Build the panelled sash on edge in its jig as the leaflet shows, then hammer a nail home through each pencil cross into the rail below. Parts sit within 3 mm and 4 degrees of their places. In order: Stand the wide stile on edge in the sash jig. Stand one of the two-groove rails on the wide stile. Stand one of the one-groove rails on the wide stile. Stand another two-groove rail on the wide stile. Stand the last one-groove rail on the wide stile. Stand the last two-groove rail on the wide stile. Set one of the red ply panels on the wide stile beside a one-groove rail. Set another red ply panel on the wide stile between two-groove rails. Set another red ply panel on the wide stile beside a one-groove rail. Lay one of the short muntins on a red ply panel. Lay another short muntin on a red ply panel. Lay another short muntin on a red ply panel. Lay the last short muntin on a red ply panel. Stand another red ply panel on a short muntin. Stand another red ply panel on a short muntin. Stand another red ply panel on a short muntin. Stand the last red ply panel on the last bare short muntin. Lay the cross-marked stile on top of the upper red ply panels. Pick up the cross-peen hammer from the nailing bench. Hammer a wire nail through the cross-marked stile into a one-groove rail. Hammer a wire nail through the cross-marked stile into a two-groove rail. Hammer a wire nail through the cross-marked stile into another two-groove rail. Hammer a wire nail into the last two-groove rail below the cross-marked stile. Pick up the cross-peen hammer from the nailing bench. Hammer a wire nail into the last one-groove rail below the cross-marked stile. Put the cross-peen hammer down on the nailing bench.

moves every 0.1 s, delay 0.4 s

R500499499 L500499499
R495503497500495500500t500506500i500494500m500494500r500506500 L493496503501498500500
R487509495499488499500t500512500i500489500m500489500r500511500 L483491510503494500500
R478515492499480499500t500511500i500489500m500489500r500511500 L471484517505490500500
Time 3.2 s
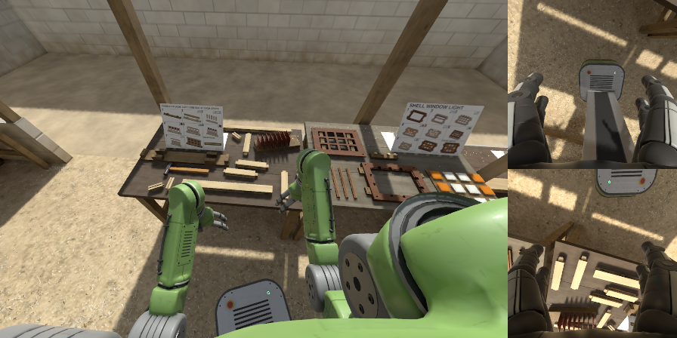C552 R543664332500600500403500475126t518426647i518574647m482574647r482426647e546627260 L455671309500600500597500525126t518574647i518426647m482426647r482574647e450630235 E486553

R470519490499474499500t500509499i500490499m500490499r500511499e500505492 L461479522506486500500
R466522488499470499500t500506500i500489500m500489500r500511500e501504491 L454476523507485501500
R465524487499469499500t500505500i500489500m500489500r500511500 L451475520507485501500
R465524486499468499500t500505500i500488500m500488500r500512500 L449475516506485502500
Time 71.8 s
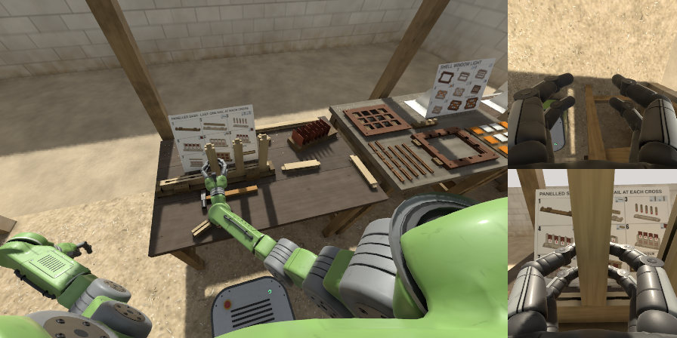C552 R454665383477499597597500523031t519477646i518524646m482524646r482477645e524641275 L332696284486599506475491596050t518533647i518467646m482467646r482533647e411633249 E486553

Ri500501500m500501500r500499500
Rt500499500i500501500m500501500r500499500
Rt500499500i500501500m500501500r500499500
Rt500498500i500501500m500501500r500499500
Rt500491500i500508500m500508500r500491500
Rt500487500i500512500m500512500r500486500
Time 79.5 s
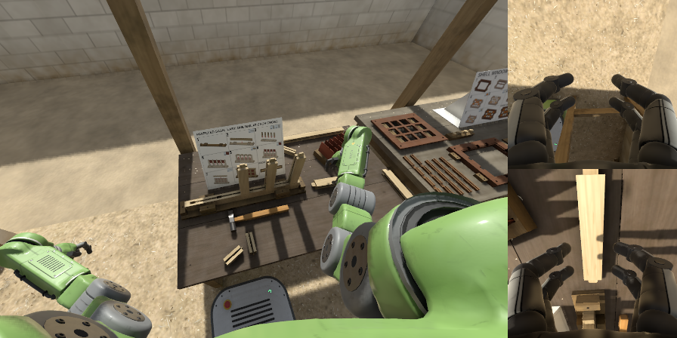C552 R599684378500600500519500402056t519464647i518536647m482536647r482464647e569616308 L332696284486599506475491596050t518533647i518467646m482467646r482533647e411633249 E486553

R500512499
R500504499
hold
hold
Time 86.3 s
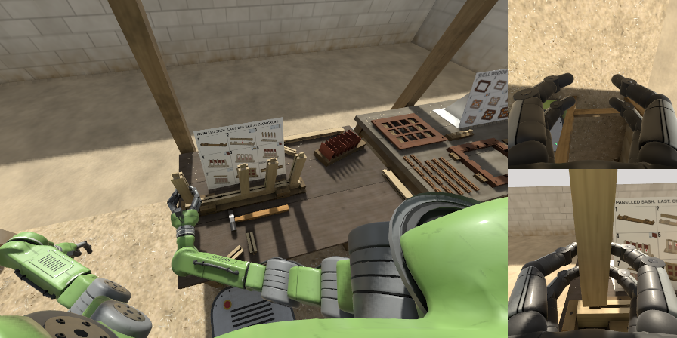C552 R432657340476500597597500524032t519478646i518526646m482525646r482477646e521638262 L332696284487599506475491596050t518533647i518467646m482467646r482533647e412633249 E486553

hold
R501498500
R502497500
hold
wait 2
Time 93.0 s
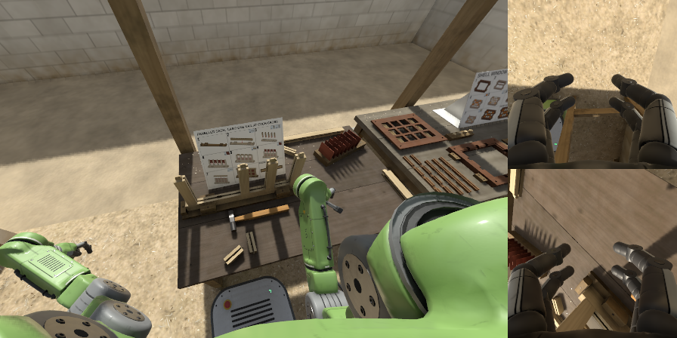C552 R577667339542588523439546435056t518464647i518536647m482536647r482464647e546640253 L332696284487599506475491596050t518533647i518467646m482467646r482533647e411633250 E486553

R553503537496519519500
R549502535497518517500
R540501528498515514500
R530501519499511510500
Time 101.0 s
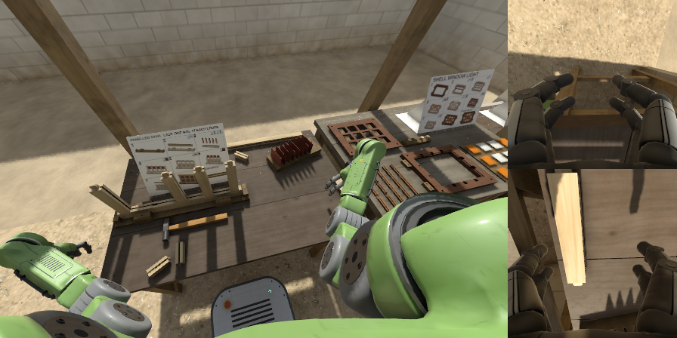C552 R605682362499600499403498477120t518432647i518568646m482568647r482432646e569630296 L332696284486599506475491596050t518533647i518467646m482467646r482533647e411633249 E486553

hold
R500506500
R499513500501500499500
R499517500
R500516500
R501514500
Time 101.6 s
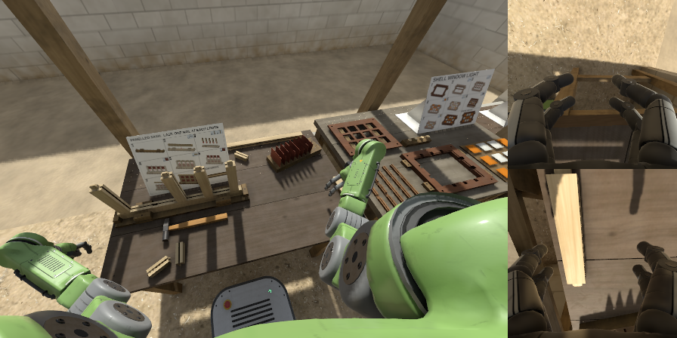C552 R605683361499600499403499477120t518432647i518568646m482568647r482432646e569630295 L332696284486599506475491596050t518533647i518467646m482467646r482533647e411633249 E486553

R500514499
R500513499
R500512499501500500500
R500507499
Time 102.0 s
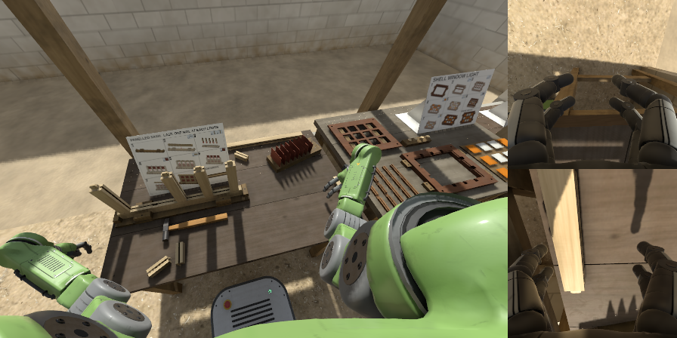C552 R605689362499600499403499477120t518432647i518568646m482568647r482432646e568632295 L332696284486599506475491596050t518533647i518467646m482467646r482533647e411633249 E486553

R500503499
hold
hold
Rt500501500i500498500m500499500r500502500
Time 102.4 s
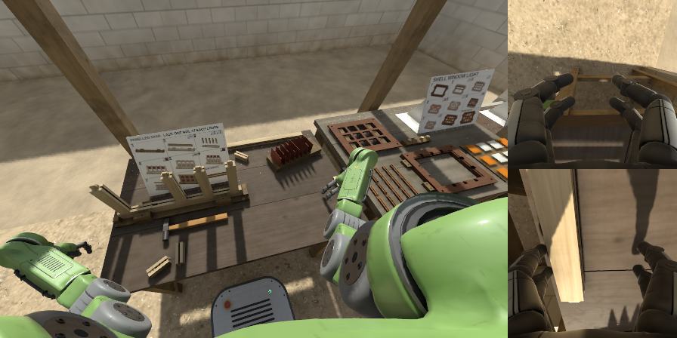C552 R605695362499600500403499477120t518432647i518568646m482568647r482432646e568633294 L332696284486599506475491596050t518533647i518467646m482467646r482533647e410633249 E486553

Rt500507500i500492500m500493500r500508500
Rt500512500i500488500m500489500r500512500
Ri500488500m500489500r500512500
Rt500507500i500488500m500489500r500497500
Rt500505500i500488500m500489500
Rt500501500i500488500m500489500
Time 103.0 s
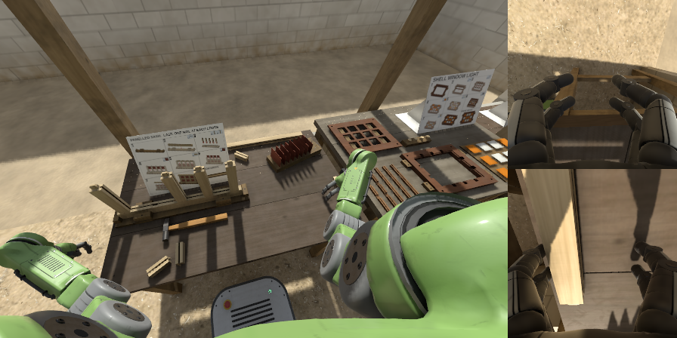C552 R605695362500600500403500477106t518439647i518561647m482562647r482439647e568633294 L332696284486599506475491596050t518533647i518467646m482467646r482533647e410633249 E486553

Rt500492500i500488500m500489500r500497500
Ri500488500m500489500
Ri500490500m500488500
Ri500495500m500490500
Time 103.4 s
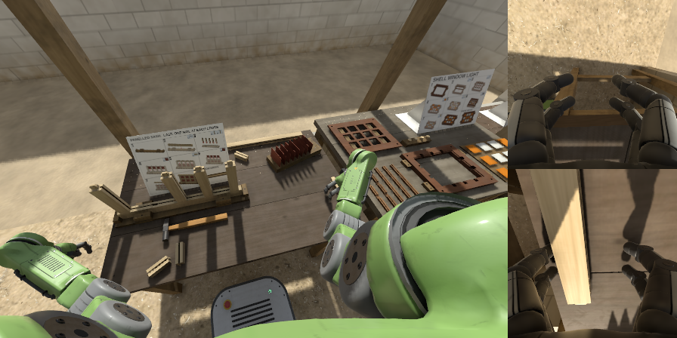C552 R605695362500600500403500477084t518446647i518546646m482548647r482437647e568633294 L332696284486599506475491596050t518533647i518467646m482467646r482533647e410633249 E486553

Ri500496500m500495500
Rt500513500i500492499m500493499r500509502
Rt500529499i500473492m500475492r500532501
Rt500509499i500501500m500499499r500503499
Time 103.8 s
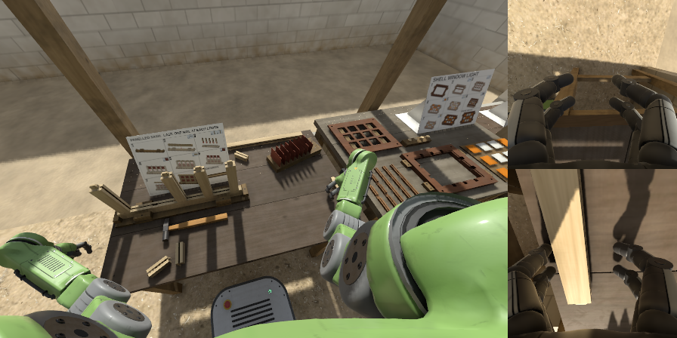C552 R605695362500600500403500477081t518437647i518534647m482535647r482436647e568633294 L332696284486599506475491596050t518533647i518467646m482467646r482533647e411633249 E486553

Rt500498499i500508502m500506501r500499498
Rr500496498
Rr500509499
Rr500511500
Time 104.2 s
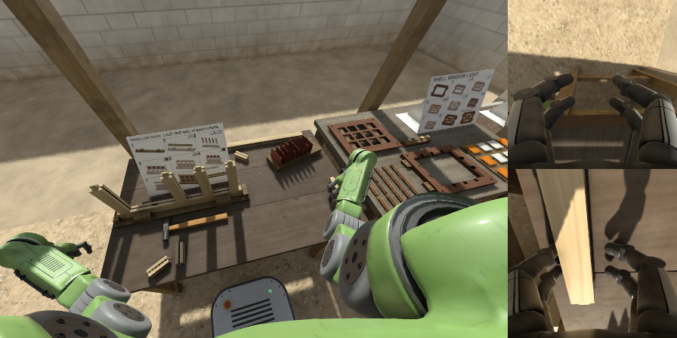C552 R605695362500600500403500477045t518458647i518518643m482519643r482455648e568633294 L332696284486599506475491596050t518533647i518467646m482467646r482533647e410633249 E486553

Rr500512500
Rr500512500
Rt500511500i500490498m500491498r500509499
Rt500526498i500471491m500472492r500526494
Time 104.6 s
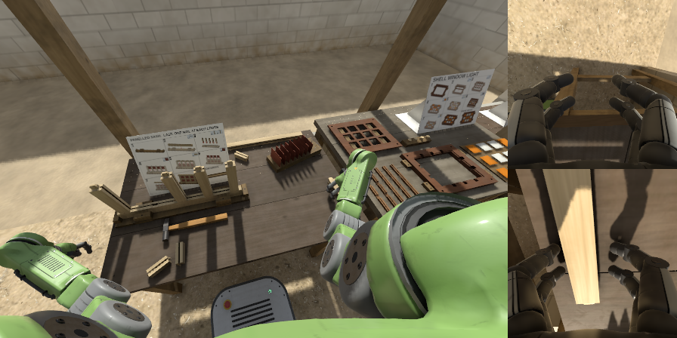C552 R605695362500600500403500477067t518449646i518532647m482531646r482455647e568633294 L332696284486599506475491596050t518533647i518467646m482467646r482533647e411633249 E486553

Rt500538492i500458480m500458481r500541484
Rt500532490i500461478m500460479r500541482
Rt500520495i500474488m500470487r500531489
R501500499t500511498i500483494m500480493r500521494
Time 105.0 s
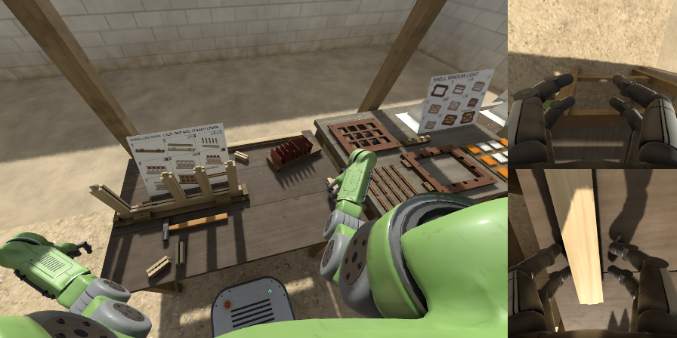C552 R605695362500600500403500477044t518461646i518521644m482522644r482469645e568633294 L332696284486599506475491596050t518533647i518467646m482467646r482533647e410633249 E486553

R503502499500499499500t500503500i500492498m500489497r500511498
R503502499t500498501i500498500m500495499r500504500
Rt500496501i500502501m500499500r500501500
Rt500496500i500504502m500502501r500499500
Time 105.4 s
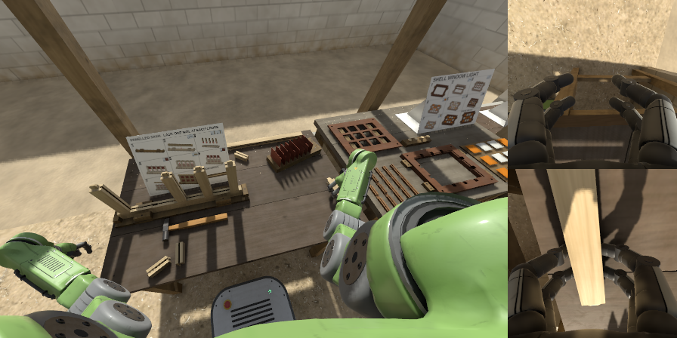C552 R605695362500600500403500477034t518467645i518517643m482520644r482470645e568633294 L332696284486599506475491596050t518533647i518467646m482467646r482533647e411633249 E486553

R501501500t500496500i500505501m500503501r500497500
R501500500t500506500i500513502m500512502r500500501
Rm500513502
Rt500506500m500509501
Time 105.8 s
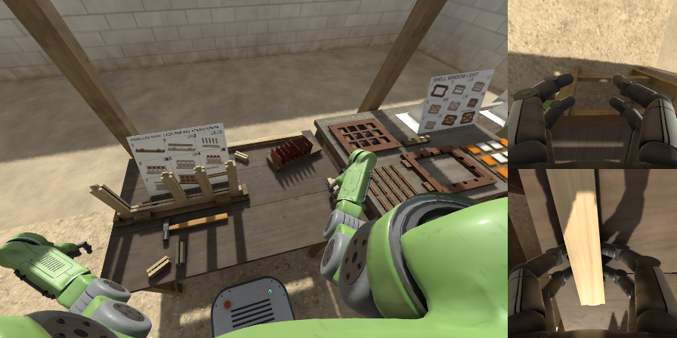C552 R605696362500600500403500476040t518462646i518519645m482521645r482468646e568633294 L332696284486599506475491596050t518533647i518467646m482467646r482533647e411633249 E486553

Rm500502500r500501500
hold
hold
hold
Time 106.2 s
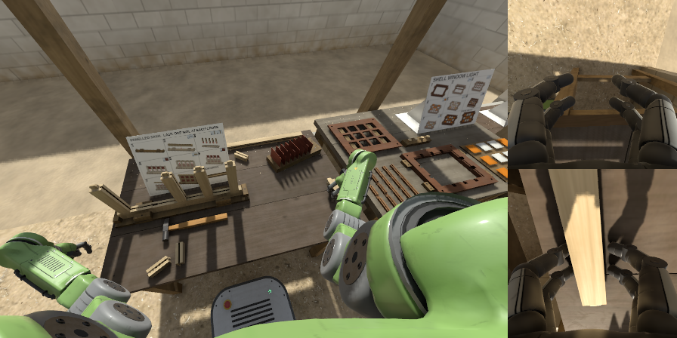C552 R605696362501600500403500476047t518467647i518530646m482533647r482468647e568633294 L332696284486599506475491596050t518533647i518467646m482467646r482533647e410633249 E486553

Ri500496500m500496500r500504500
Ri500495500m500495500r500505500
R499500499500500501500m500495500r500505500
Ri500495500m500495500r500505500
R500499499i500495500m500495500r500500499
Ri500495500m500495500r500499500
Ri500495500m500500499
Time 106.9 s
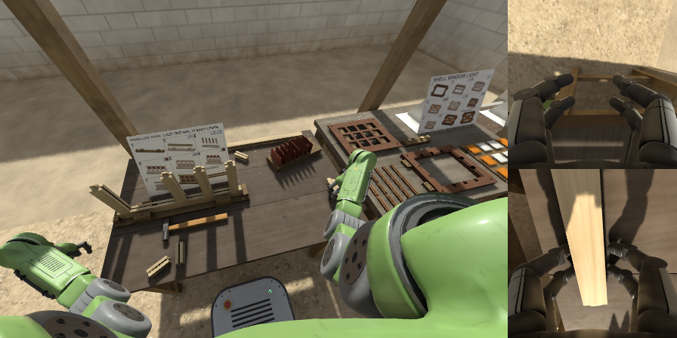C552 R605696362500600500403500476044t518468647i518527646m482528647r482472647e568633295 L332696284486599506475491596050t518533647i518467646m482467646r482533647e410633249 E486553

Ri500495500
Ri500499500m500498500r500502500
R500498499t500514497i500482493m500479494r500520494
R498488499t500527491i500466482m500463483r500537484
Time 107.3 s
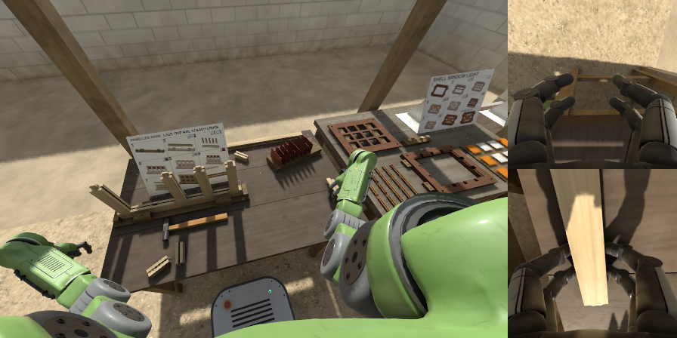C552 R605696362500600500403500476038t518468647i518522647m482526647r482471647e568633295 L332696284486599506475491596050t518533647i518467646m482467646r482533647e411633249 E486553

R495477498t500534485i500456472m500455473r500546474
R493471498t500533486i500458474m500456474r500545475
R493475497i500458474
R496484498t500531487
R499493499
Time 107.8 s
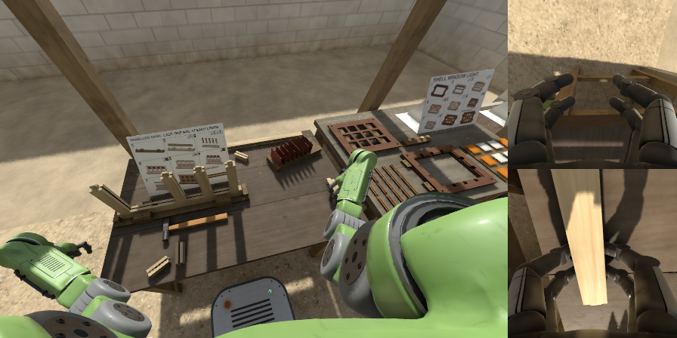C553 R605693362500600500403500476033t518471646i518519646m482522646r482474646e567632294 L332696284486599505475491596050t518533647i518467646m482467646r482533647e410633249 E486553

hold
R500499500
hold
hold
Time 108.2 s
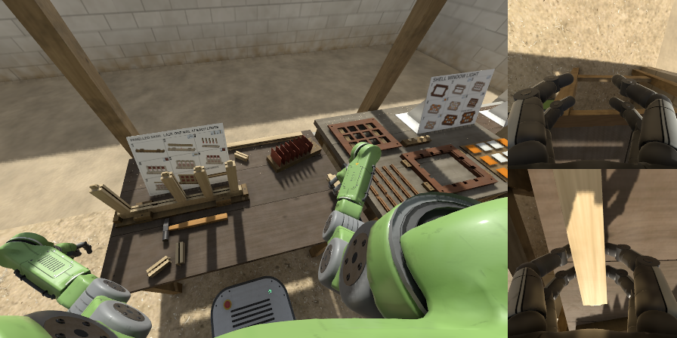C552 R602685361500600500403500476032t518472646i518519645m482522646r482474646e567632294 L332696284486599506475491596050t518533647i518467646m482467646r482533647e411633249 E486553

hold
R501498499
hold
hold
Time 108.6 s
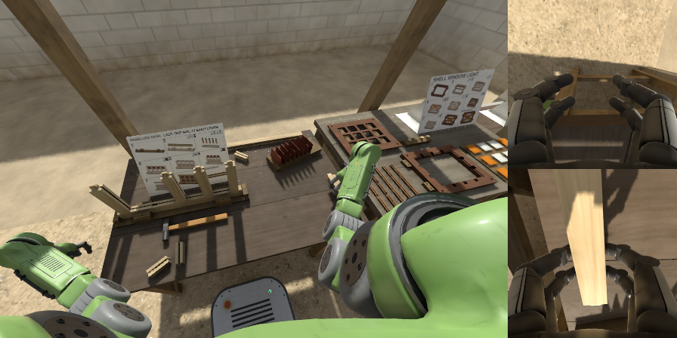C552 R602685361500600500403500476032t518472646i518519645m482522646r482474646e567632294 L332696284486599506475491596050t518533647i518467646m482467646r482533647e410633249 E486553

hold
B499503500
B495511500
B490522499
B485534498
B481545498
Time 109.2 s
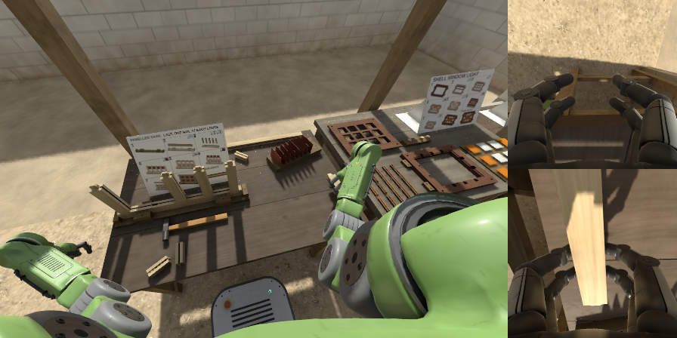C553 R602684361500600500403500476032t518472646i518519645m482522646r482474646e567631294 L332696284486599506475491596050t518533647i518467646m482467646r482533647e410633249 E486553

B477554498
R498498498500500499500 B475559498
B473562498
B473561498
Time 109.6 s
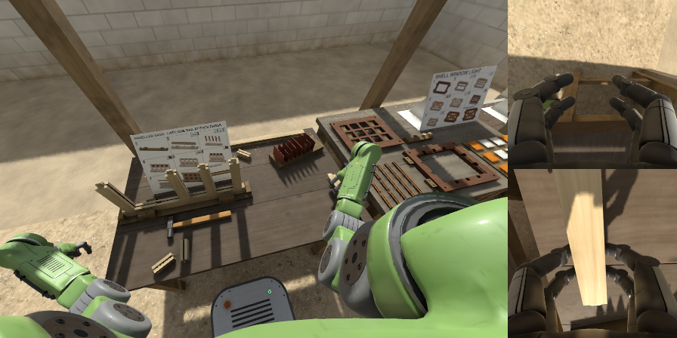C553 R601685360499600500403499476032t518472646i518519645m482522646r482474646e562631290 L330695283486599505475491596050t518533647i518467646m482467646r482533647e406632246 E486553

B475558497
R501499500 B477553497
B480546498
B484536499
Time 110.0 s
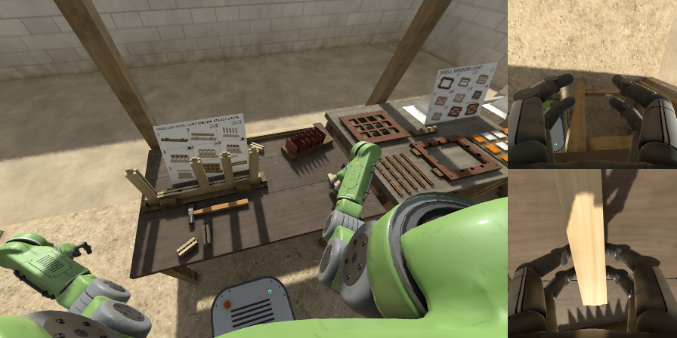C552 R603685361500600500403500476032t518472646i518519645m482522646r482474646e565631292 L332696284487599506475491596050t518533647i518467646m482467646r482533647e408633247 E486553

B490525499
B495513500
hold
hold
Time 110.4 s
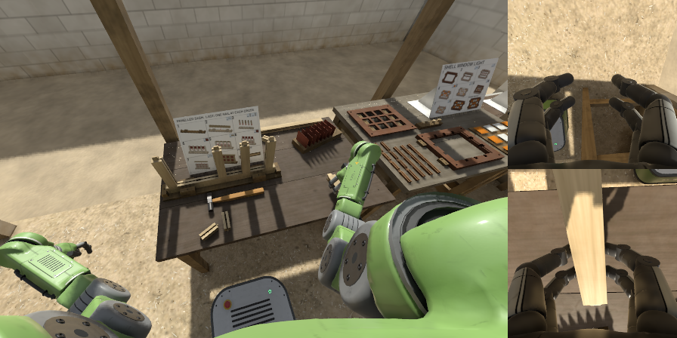C552 R603684362500600500403500476032t518472646i518519645m482522646r482474646e566631294 L332696285487599506475491596050t518533647i518467646m482467646r482533647e410633249 E486553

hold
hold
hold
hold
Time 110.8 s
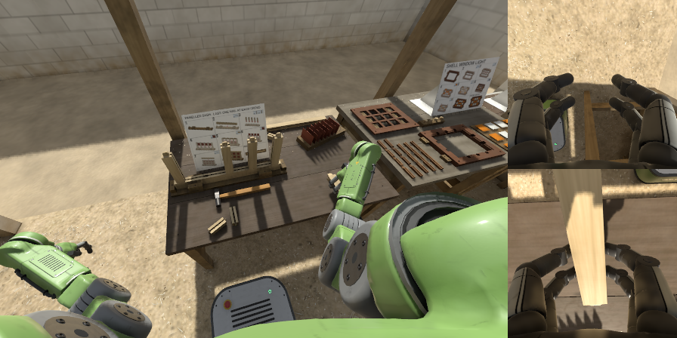C552 R603684362500600500403500476032t518472646i518519645m482522646r482474646e568631295 L332696285487599506475491596050t518533647i518467646m482467646r482533647e412633250 E486553

hold
hold
hold
hold
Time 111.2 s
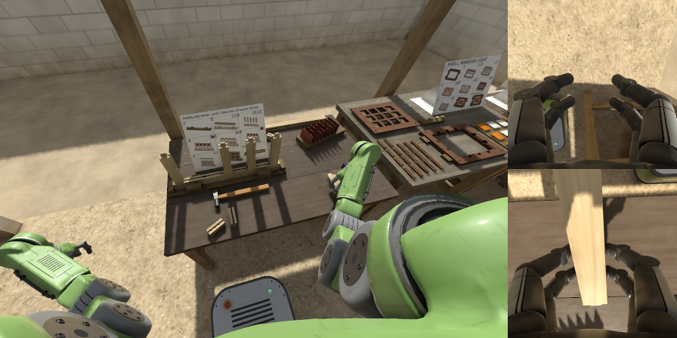C552 R602684361500600500403500476032t518472646i518519645m482522646r482474646e567631294 L332696284486599506475491596050t518533647i518467646m482467646r482533647e411633249 E486553

R488496493500495495500
R473493486499489490500
R459491479499483485500
R451489475499479482500
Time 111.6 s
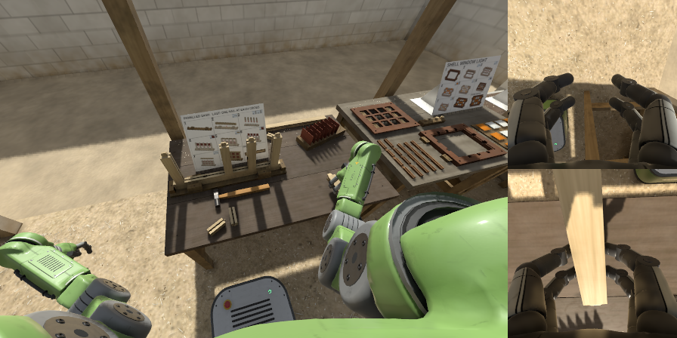C553 R602685361500600500403500476032t518472646i518519645m482522646r482474646e566631294 L332696284486599505475491596050t518533647i518467646m482467646r482533647e410633249 E486553

R448488473498477480500r500544477
R448488473498477480500
R448489476498477480500
R448490478499477480500
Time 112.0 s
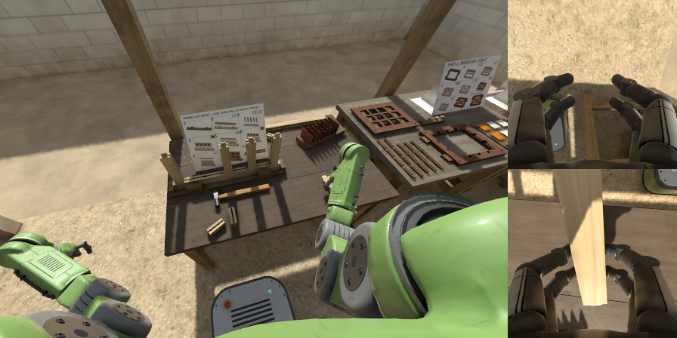C553 R591682355516599501410515460032t518472646i518519645m482522646r482474646e554637281 L332696284486599505475491596050t518533647i518467646m482467646r482533647e410633249 E486553

R447490482499477480500
R446490486500476480500
R445490491501476481500
R446491496501476482500
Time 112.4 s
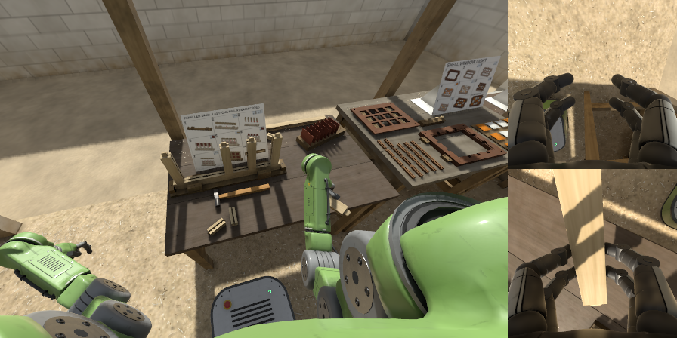C552 R571676346542590509435537434032t518472646i518519645m482522646r482474646e546640264 L332696284486599506475491596050t518533647i518467646m482467646r482533647e411633249 E486553

R445491500502476482500
R445490503502475482500
R445490503503475482500
R446490503504475482500
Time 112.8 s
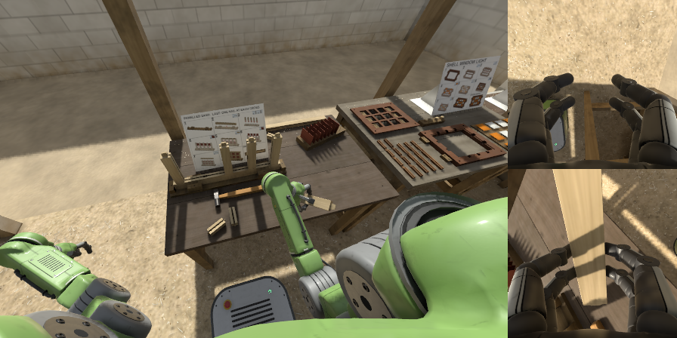C552 R549672341560575527473551419032t518472645i518520645m482522646r482474646e546639257 L332696284486599506475491596050t518533647i518467646m482467646r482533647e411633250 E486553

R446490503505475482500
R447490504505474483500
R447490507505474483500
R446490510506474483500
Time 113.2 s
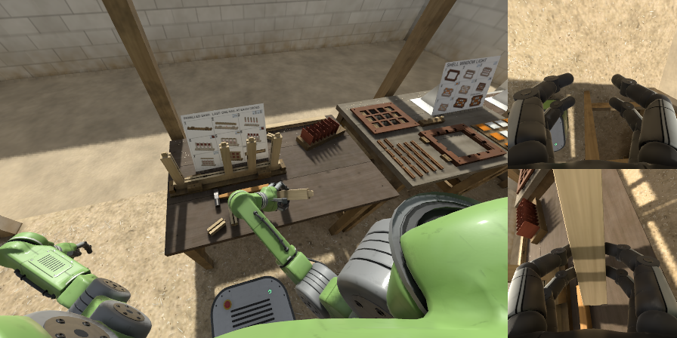C552 R526667343564557551516556419032t518472645i518520645m482522646r482474646e543639259 L332696284486599505475491596050t518533647i518467646m482467646r482533647e411633249 E486553

R446490515506474484500
R446490519507474484500
R446490523507474485500
R447491526507475486500
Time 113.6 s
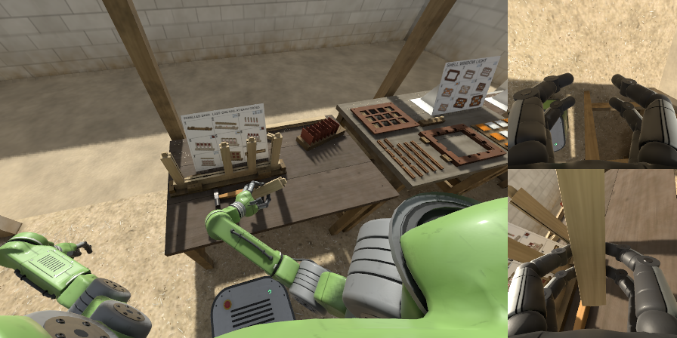C552 R504663346553537576556552435032t518472645i518520645m482522646r482474646e537640261 L332696284486599506475491596050t518533647i518467646m482467646r482533647e411633249 E486553

R447491528507475486500
R448491529508476486500
R449491530508476486500
R449490530507475486500
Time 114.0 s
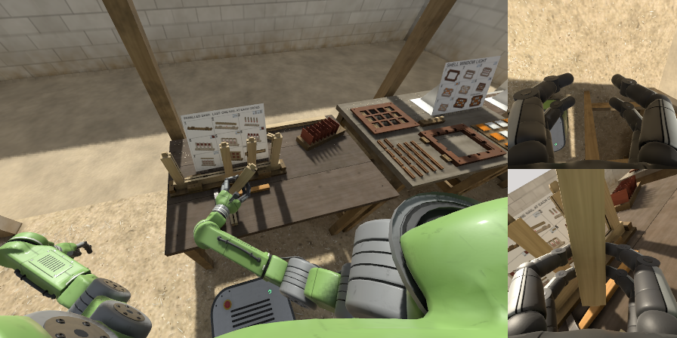C552 R481658355530520593584541464032t518472645i518520645m482522646r482474646e531640264 L332696284486599506475491596050t518533647i518467646m482467646r482533647e411633249 E486553

R451492529507476487500
R455496526506478488500
R468505519504484491500
R483513510502490495500
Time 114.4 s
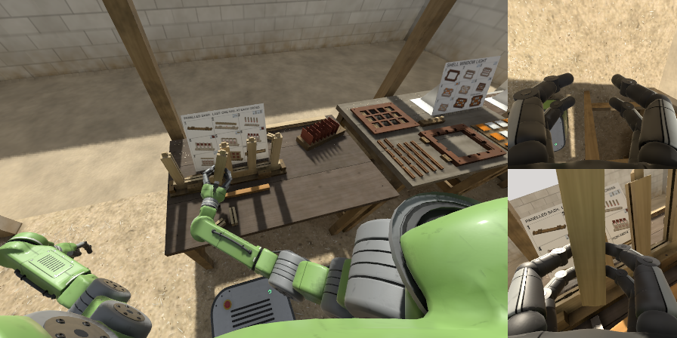C552 R459655368502506600597524497032t518472645i518520645m482522646r482474646e524639269 L332696284486599506475491596050t518533647i518467646m482467646r482533647e411633249 E486553

R494512503
hold
hold
hold
